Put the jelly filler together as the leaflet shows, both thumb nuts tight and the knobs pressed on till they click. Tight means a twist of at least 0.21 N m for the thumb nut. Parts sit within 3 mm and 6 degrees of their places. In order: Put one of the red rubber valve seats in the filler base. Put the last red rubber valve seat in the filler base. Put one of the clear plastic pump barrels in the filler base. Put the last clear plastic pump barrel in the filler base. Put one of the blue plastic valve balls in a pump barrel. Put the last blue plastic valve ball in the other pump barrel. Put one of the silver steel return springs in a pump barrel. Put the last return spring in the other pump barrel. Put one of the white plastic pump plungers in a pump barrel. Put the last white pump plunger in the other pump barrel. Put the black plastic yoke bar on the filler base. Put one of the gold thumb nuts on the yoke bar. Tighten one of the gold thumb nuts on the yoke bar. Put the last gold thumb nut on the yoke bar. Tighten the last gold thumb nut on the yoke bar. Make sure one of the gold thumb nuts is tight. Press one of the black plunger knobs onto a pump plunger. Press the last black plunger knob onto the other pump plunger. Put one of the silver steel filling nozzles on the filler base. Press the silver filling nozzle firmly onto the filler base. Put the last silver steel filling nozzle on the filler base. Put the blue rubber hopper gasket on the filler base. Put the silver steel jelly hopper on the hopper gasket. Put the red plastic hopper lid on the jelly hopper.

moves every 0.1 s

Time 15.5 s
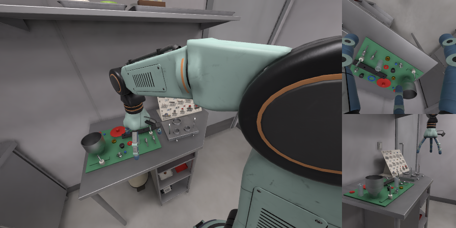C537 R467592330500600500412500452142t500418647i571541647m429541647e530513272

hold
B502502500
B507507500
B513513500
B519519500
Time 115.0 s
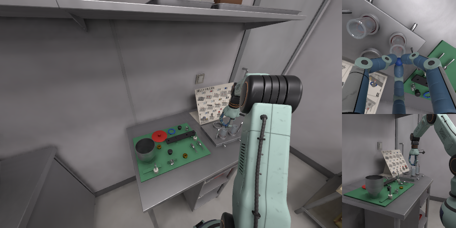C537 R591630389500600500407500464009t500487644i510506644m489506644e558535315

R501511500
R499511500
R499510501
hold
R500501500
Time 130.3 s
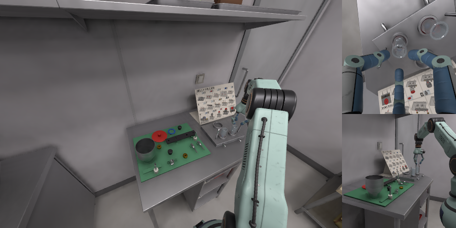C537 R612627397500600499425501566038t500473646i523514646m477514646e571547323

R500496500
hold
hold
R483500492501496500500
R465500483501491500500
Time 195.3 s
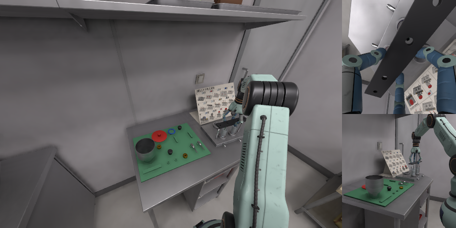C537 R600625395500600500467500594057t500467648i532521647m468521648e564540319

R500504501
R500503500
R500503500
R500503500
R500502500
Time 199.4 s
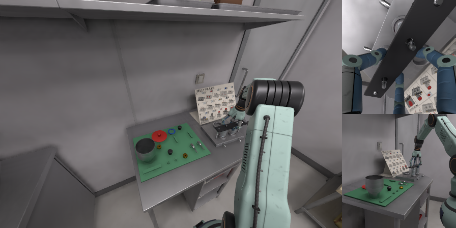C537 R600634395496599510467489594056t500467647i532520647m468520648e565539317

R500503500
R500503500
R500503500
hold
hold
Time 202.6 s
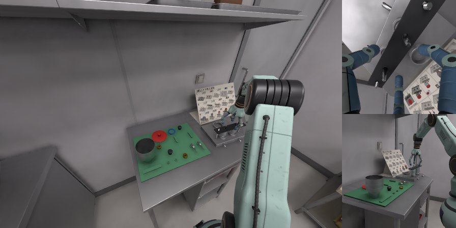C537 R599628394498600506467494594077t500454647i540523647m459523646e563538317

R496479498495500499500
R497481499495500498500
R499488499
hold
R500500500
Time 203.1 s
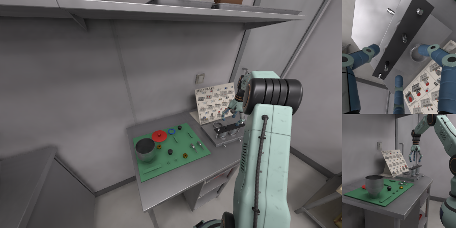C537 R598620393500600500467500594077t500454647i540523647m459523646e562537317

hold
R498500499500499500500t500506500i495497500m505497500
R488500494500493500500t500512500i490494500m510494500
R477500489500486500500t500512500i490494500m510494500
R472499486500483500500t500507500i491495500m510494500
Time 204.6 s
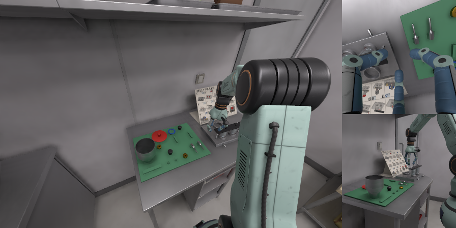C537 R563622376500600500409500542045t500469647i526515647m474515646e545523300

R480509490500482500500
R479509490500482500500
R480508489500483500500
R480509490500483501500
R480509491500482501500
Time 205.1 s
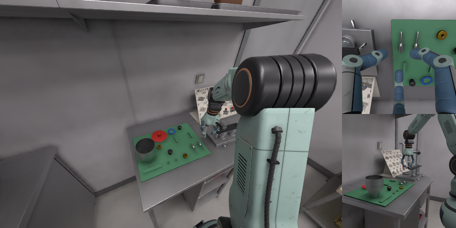C537 R552627371500600500400500510045t500469647i526515647m474515646e541521296

R480508491500482500500
R479508490499482500500
R479508489499482500500
R479509489500483500500
R480508489500483500500
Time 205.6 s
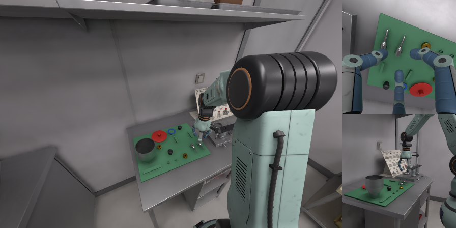C537 R540632365501600500403501476045t500469647i526515647m474515646e537520294

R480508489500482501500
R480509490500482501500
R481511490500482500500
R484512492500483500500
R486513492500483500500
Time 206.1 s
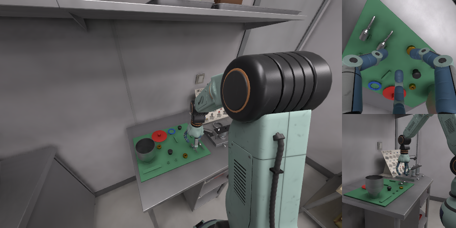C537 R530637360501600500416501445045t500469647i526515647m474515646e534519293

R487514493500483501500
R487516493500483501500
R488516493500483500500
R488515493500483500500
R487516493500483500500
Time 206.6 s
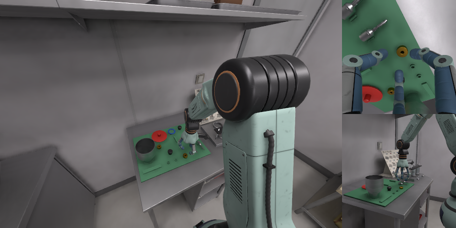C537 R523646356500600500438500421045t500469647i526515647m474515646e532521295

R489514494500485500500
R493509496500490500500
hold
hold
hold
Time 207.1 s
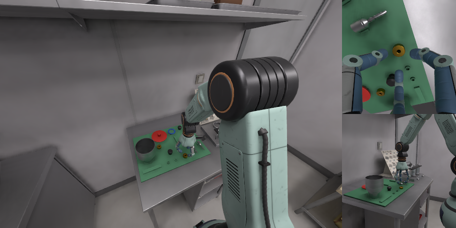C537 R521649355501600500448500414045t500469647i526515647m474515646e530522297

R500508500
R500515500
R500518500
R500517500
R500513500
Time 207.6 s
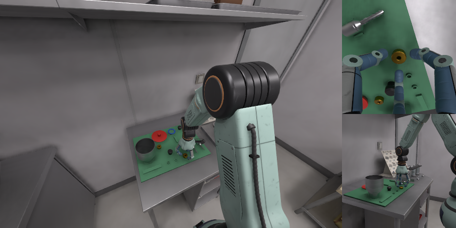C537 R521657355501600500448500414045t500469647i526515647m474515646e529525302

R500507500
R500505500
R500504500
R500504500
R500504500
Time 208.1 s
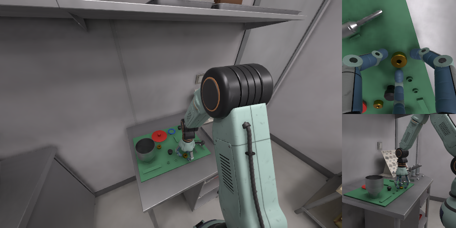C537 R521659355500600500448500414045t500469647i526515647m474515646e529526304

hold
R500501500
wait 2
Rt500511500i490495500m509494500
Rt500508498i491495497m509495497
Rt500504500i496498500m503498500
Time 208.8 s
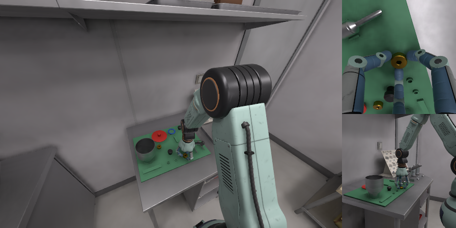C537 R521660355500600500448500414029t500477646i519511646m480511645e529527305

Rt500504500i496498500m504498500
Rm501499502
Rm503498500
Rt500506498i493496497m507496497
Rt500512494i485491492m515492492
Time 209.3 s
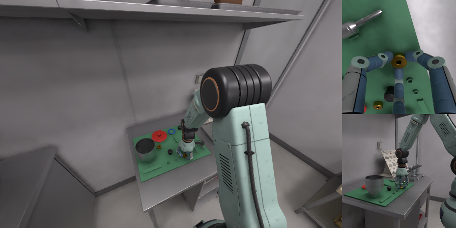C537 R521660355500600500448500414025t500480647i517510646m482510646e529527305

Rt500513493i483490490m517491490
Rt500510495i486492493m514492493
Ri487493493
Rt500511495i485492492m515491492
Ri484492491m516491491
R500498500
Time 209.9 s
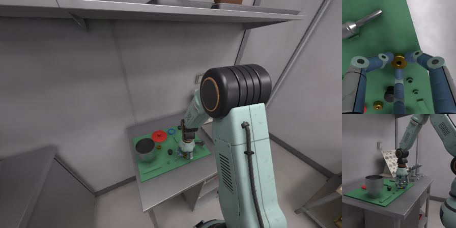C537 R521660355500600500448500414023t500481646i516509645m482510646e529527305

R500496500t500510496i487493493m514492493
R500494500
R500493500
R501488500
R504481502
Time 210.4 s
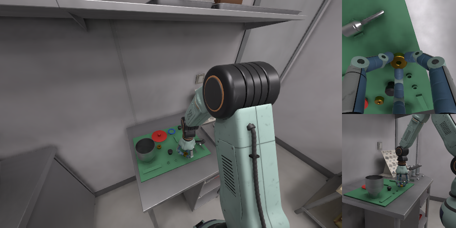C537 R521655355500600500448500414023t500481646i516509645m482510646e529525302

R507476503t500512494i484492492m516491491
R508475504
R506481504
hold
hold
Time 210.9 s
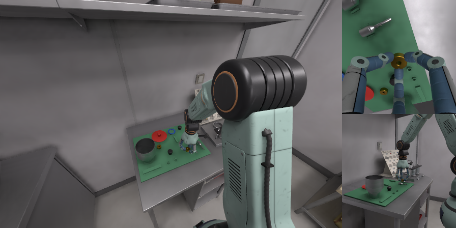C537 R524646357500600500448500414023t500481645i516509645m482510646e532521296

R500500500i484492491
Rm517490490
R506495503
R516486509500499500500t500512494
R524480513
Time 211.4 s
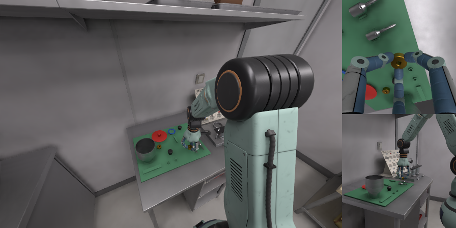C537 R529642359500600500449500414023t500481645i516509645m482510645e533521295

R527479514500498500500
R527479515500498500500t500513494i483491491m518490490
R526479515500498500500
R527479515
R527481515500499499500
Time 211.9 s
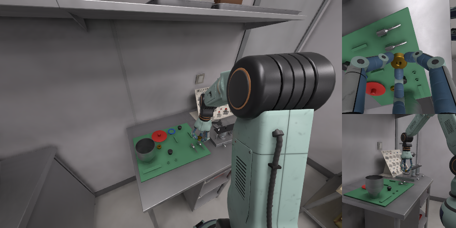C537 R544631367500600500451500413022t500481645i516509645m482510645e538520294

R528485516500499499500
R531489517500499500500
R534493518
R535494520
R535496520
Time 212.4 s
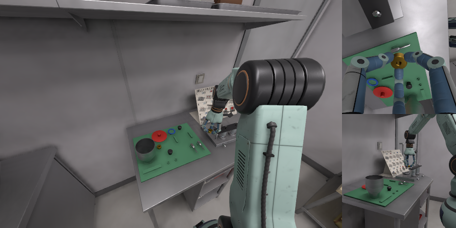C537 R561626377499600500453500412022t500481645i516509645m482510645e543523300

R535497519
R531499517
R524502513
R519504510i483492491
R516504509
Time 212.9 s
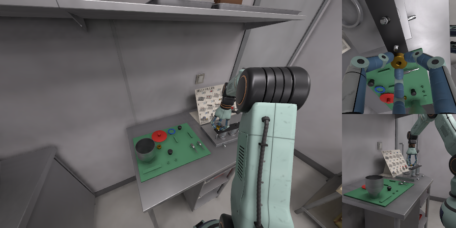C537 R576626384500600500453500412022t500481645i516509645m482510645e550528308

R513503507
hold
hold
hold
R500500500
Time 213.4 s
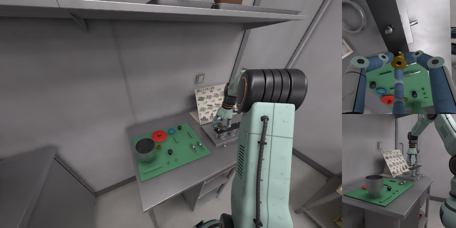C537 R578627385500600500453500412022t500481645i516509645m482510645e552530310

hold
R500501500
R500502500
R500502500
R500502500
R500502500
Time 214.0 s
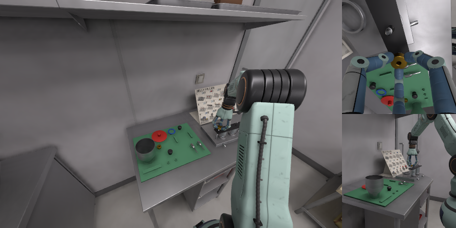C537 R578628385500600500453500412022t500481645i516509645m482510645e552530310

R500502500
hold
R500501500i482493491m518489490
R500502500
R500502500
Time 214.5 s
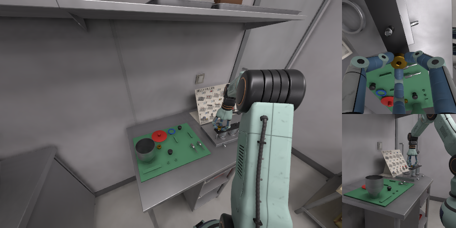C537 R578629385500600500453500412022t500481645i516510645m482510646e552530311

R500502500
R500503500
hold
R499502501
hold
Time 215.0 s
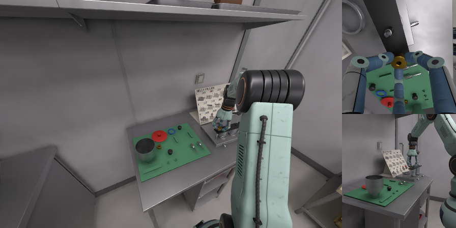C537 R578630386500600500453500412023t500481645i516510645m482510646e552531311

hold
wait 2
R499501500
hold
R500502501
hold
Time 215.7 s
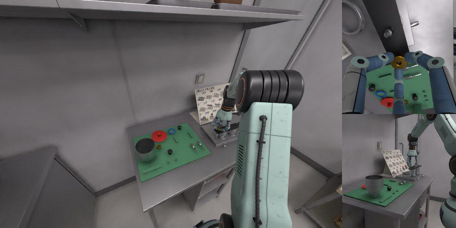C537 R578631386500600500453500412022t500481645i516510645m482510646e552531311

R499502501t499512495i484492492m518490490
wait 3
R499499500t499511495i483493492m516490491
Rt499510495i484494492m515491491
Rm515491492
R500500500i485494493
hold
Ri484494492m516490491
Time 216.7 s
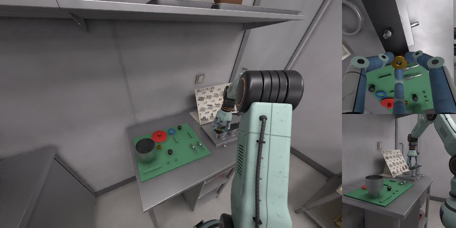C537 R578631385500600500453500412023t500481645i516510646m482510646e552531311

R500501500
R500502500
hold
Rt499511495i483493491m517490490
Rt499512495m518490490
Rt499512495
R500501500500504500500
R500502500500522500500m518489490
R500502500500542500500
R500502500500551500500
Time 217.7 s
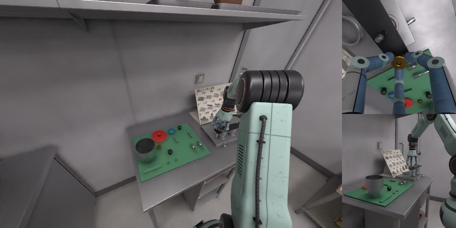C537 R578631385500600501428500431022t500481646i516510645m482510645e552531311

R500502500500554500500t499511495m517490491
R500502500499554500500
R500502501499554500500
R500502501500553500500t499511495i484494492
R500501500500553500500
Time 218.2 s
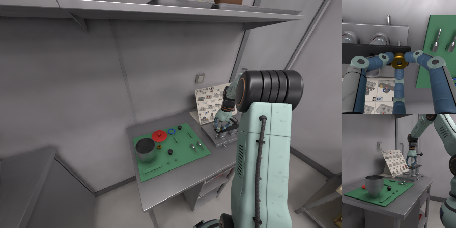C537 R578631385500600500403500523023t500481645i516510645m483511645e552531312

R500501501500554500500
R500502501500554500500
R500502501500554500500
R500502501500553500500t499511495i483494492m517489490
R500501501500553500500
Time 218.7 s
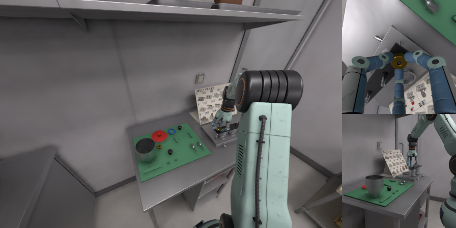C537 R578631385500600500467500594023t500481646i517510645m483510645e552531312

R500501501500550500500
R501502501500531500500
R501501500500511500500
hold
hold
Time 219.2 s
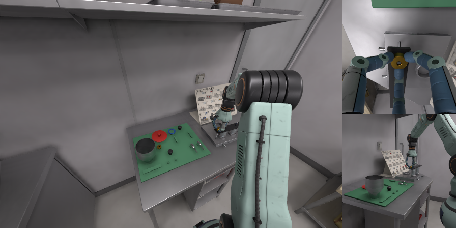C537 R578631385500600500515500599023t500481646i516510645m483510645e552531311

R501501500500521500500
R501502501500543500500
R501502501500551500500
R501502500500551500500
R501502500500552500500
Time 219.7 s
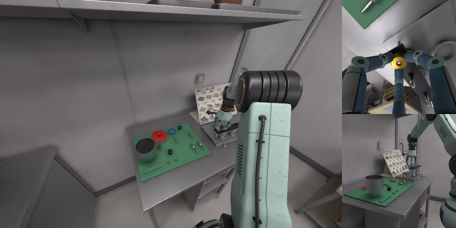C537 R578632386500600500575500566023t500481646i517510645m483510645e552531312

R501502500500552500500
R501502500500552500500
R501502500500552500500
R501501499500552500500
R501501499500552500500i482495492m517488490
